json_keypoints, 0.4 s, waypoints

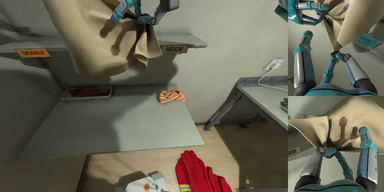R 465 -92 1246, 62 41 -67, 56 36 74, 0, tips 0 -8 121, 75 0 122, 0 4 119, -75 0 122. L 467 81 1344, 58 -67 -47, -31 36 -88, 0, tips 0 4 125, 75 0 122, 0 -5 127, -75 0 122. Base. Head -15 45. Camera 155 -21 1275, 68 -18 -71, -26 -97 0
{"right": {"points": [390.2, -140.9, 1326.4, 459.2, -95.2, 1238.9, 470.4, -88.0, 1253.8], "thumb": [0.0, -7.5, 120.9], "index": [75.1, 0.0, 122.2], "middle": [0.0, 3.5, 118.6], "ring": [-75.4, 0.0, 121.8]}, "left": {"points": [398.2, 161.2, 1401.1, 464.3, 84.9, 1335.5, 470.5, 77.7, 1353.1], "thumb": [0.0, 4.3, 124.6], "index": [75.4, 0.0, 121.7], "middle": [0.0, -5.0, 127.4], "ring": [-75.0, 0.0, 121.9]}, "base": [0.0, 0.0, 0.000], "head": [-0.261, 0.784]}

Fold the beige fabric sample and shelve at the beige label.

{"right": {"points": [390.0, -141.4, 1326.6, 453.0, -99.7, 1231.1, 476.2, -84.7, 1261.9], "thumb": [0.0, -18.7, 123.5], "index": [94.0, 0.0, 110.4], "middle": [0.0, 19.1, 123.3], "ring": [-92.4, 0.0, 112.1]}, "left": {"points": [398.2, 161.2, 1401.2, 464.3, 84.9, 1335.6, 470.4, 77.7, 1353.2], "thumb": [0.0, -28.0, 96.9], "index": [76.2, 0.0, 121.1], "middle": [0.0, 43.7, 82.0], "ring": [-75.1, 0.0, 121.8]}}
